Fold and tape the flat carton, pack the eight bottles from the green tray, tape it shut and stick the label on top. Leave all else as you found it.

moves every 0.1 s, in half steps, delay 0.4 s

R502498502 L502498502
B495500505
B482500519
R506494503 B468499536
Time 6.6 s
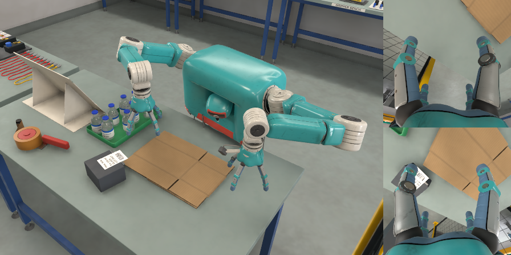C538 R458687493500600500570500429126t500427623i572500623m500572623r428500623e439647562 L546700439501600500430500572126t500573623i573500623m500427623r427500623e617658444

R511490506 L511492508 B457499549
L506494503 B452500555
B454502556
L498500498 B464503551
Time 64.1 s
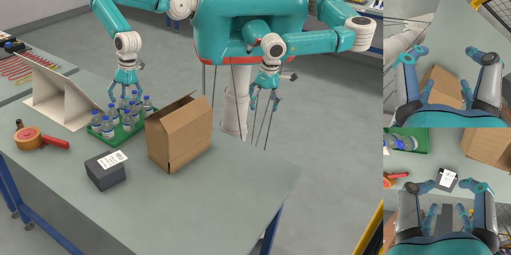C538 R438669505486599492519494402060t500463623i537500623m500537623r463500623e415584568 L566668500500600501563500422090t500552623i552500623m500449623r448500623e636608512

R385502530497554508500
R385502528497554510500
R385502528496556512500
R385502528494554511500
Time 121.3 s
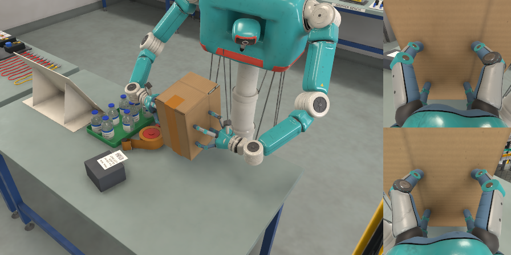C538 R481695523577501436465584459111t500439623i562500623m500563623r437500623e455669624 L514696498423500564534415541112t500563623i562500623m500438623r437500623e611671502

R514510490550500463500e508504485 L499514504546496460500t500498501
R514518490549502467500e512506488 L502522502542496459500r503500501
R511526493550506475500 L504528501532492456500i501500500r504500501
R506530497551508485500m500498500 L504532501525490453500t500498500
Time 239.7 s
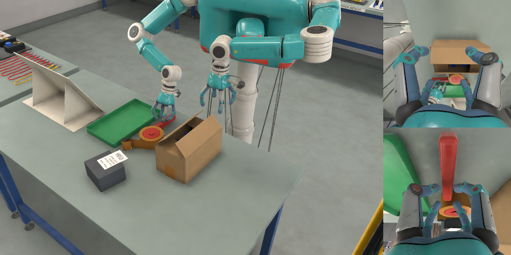C538 R469729559479594473517476404040t500473622i526500622m500526622r474500622e441659632 L525672505500600500513500401090t500552623i551500623m500449623r449500623e594606488

R491506491t500499500i501500500
hold
hold
hold
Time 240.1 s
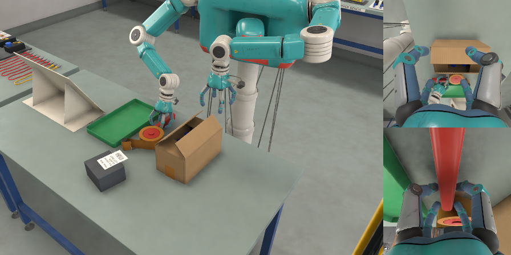C538 R466738555479594473517476404045t500471623i530500623m500529623r471500623e443662629 L525672505500600500513500401090t500552623i551500623m500449623r449500623e594606488

Rt500504500i495500500m500495500r506500500
hold
Rt500504500i495500500m500495500r506500500
Rt500504500i495500500m500495500r506500500
Rt500504501i495500500m500495500r506500500
Rt500504501i495500500m500494500r501500500
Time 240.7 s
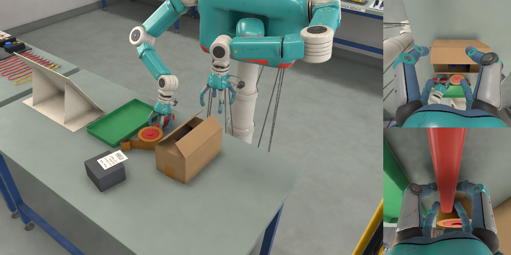C538 R465738554479594473517476404046t500470623i530500623m500529623r470500623e444662628 L525672505500600500513500401090t500552623i551500623m500449623r449500623e594606488

Rt500501499i498500499m500497499r504500498
Rt500513493i480500490m500479490r522500489
Rt500525484i465500476m500464475r538500474
Rt500532478i458500464m500457463r544500462
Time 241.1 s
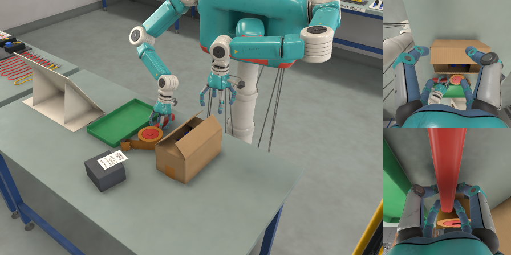C538 R465738554479594473517476404034t500476623i524500624m500524624r477500624e444662628 L525672505500600500513500401090t500552623i551500623m500449623r449500623e594606488

R502486500t500530479i459500466r543500463
R502466500t500529480
R500436500
R500404498
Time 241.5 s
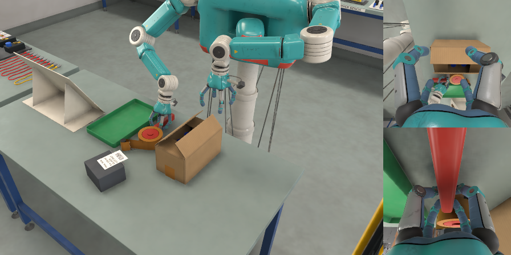C538 R465738554479594473516476404028t500479622i520500622m500521623r479500623e444662628 L525672505500600500513500401090t500552623i551500623m500449623r449500623e594606488

R503384496
R503374494
R506374487498498502500e469454475
R508380471498494502500e474460458
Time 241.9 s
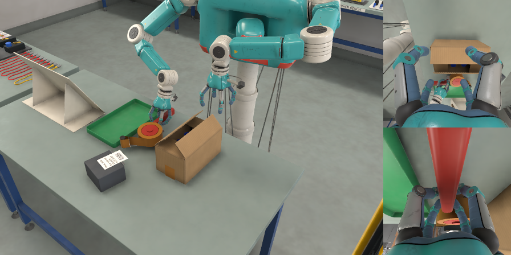C538 R465729554479594474516477404027t500480621i520500622m500521623r479500623e441660629 L525672505500600500513500401090t500552623i551500623m500449623r449500623e594606488

R512384455498490500500e480464441
R516390446498488500500
R517392438498486500500
R519392436498486500500
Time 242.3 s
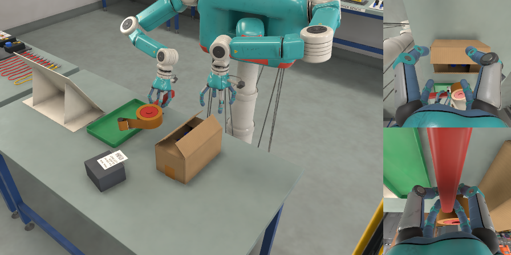C538 R466703552479594473518477404027t500480621i520500622m500521623r479500623e435651626 L525672505500600500513500401090t500552623i551500623m500449623r449500623e594606488

R519394438498486502500
R518400442498488502500e495436423
R514420456498490502500e492438444
R507454477e494456471
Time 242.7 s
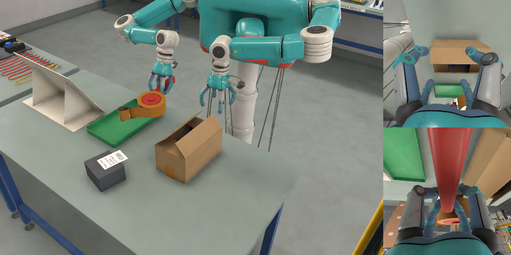C538 R469680539483594472527477406027t500480621i520500622m500521623r479500623e431643611 L525672505500600500513500401090t500552623i551500623m500449623r449500623e594606488

R503480494496498499500e495480495
Re495492505
hold
hold
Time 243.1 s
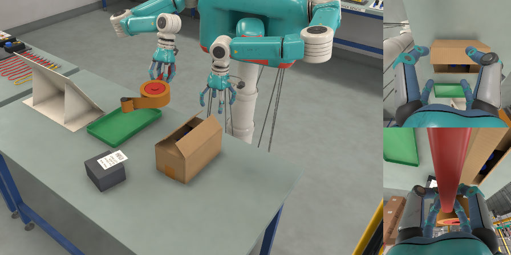C538 R472662528485594471535478409027t500480621i520500622m500521623r479500623e431632594 L525673505500600500513500401090t500552623i551500623m500449623r449500623e594606488

Rt500528481i460501467m499458462r543501462
R500490486490512488500 L499502506
R495480461479534465500i460501467m499458462r542501463 L496510512
R492472442475548446500 L492518515
R489470436476552440500 L492520517
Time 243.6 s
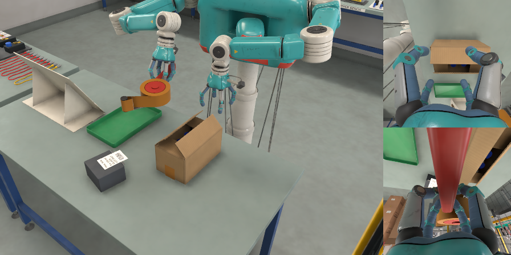C538 R472661528485594470535477409027t500480621i520500622m500521623r479500623e430629593 L525672505500600500513500401090t500552623i551500623m500449623r449500623e594606488

R489470434481550437500 L492520515
R491470436485548435500 L494518515500502500500
R493470436489546434500 L494518517
R493472436495544433500 L494518515
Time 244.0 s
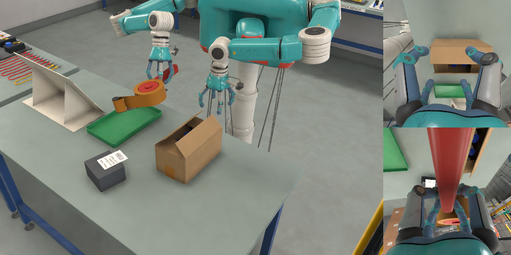C538 R471658520500592462508462408027t500480621i520500622m500521623r479500623e431632595 L524675507500600500513500401090t500552623i551500623m500449623r449500623e593608488

R491472434500540429500 L492518515
R491472436504538428500t500527482i460501467m499458461r543501463 L492518515
R491472436508534426500i460501467m499458461r543501463 L494518515
R493472434513530425500i460501467m499458461r543501463 L494518517
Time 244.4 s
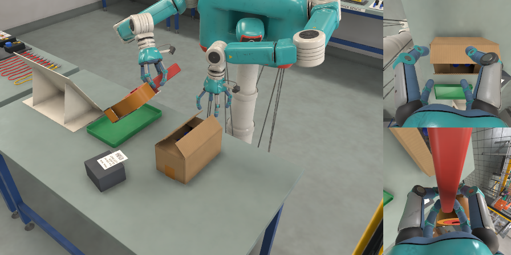C538 R470652505527581448455463419027t500480621i520500622m500521623r479500623e434640595 L522680510500600500512500401090t500552623i551500623m500449623r449500623e590611490

R495472437516524428500i460501467m499458461r543501463 L494518515
R494474441518520432500i460501467m499458461r543501463 L492516515
R494478455513514447500i460501467m499458461r543501463 L494512511
R499486478508506473500i460502467m499458461r543501463 L499506508
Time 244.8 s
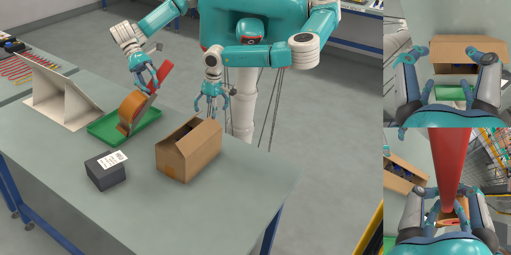C538 R468647489551561440423502437027t500480621i520500622m500521623r479500623e441646587 L520684513500600500512500401090t500552623i551500623m500449623r449500623e587614492

R501490494501502490500i460502468m499458461r543501463 L501500506
R502494500500502498500i460502468m499458461r543501463
Ri460502468m499458461r543502463
Ri460502468m499458461r543502463
